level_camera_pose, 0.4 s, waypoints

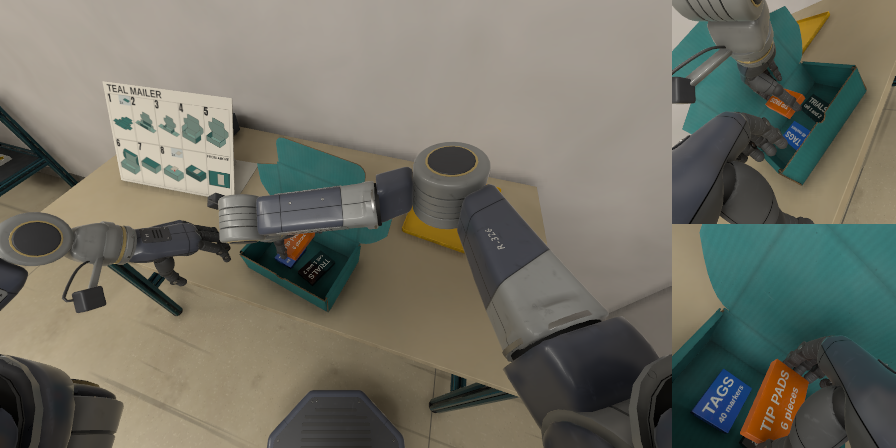R -96 526 362, 1 100 0, 50 0 87, 78, tips 14 2 124, 21 95 125, 4 95 125, -13 95 122, -28 92 108. L -261 473 259, 10 99 7, -82 12 -56, 76, tips 15 -1 124, 21 -92 125, 4 -93 125, -13 -92 121, -28 -94 107. Base. Head 0 52. Camera 1489, 0 79 61, 100 0 0
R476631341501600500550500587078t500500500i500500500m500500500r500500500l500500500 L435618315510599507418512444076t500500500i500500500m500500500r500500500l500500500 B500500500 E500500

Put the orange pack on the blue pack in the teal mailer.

R469632346500600500549500587063t502539495i499478500m500489500r500494500l500499500 Ll500501500
